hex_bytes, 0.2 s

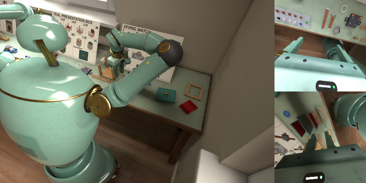R -90 576 632, 0 100 0, -61 0 -79, 31. L -575 540 812, 0 100 0, 92 0 -39, 110. Base. Camera 749, 1 76 65, 100 -2 0

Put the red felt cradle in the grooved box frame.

800800800800800800B907FC8017FE80080080000079881978D
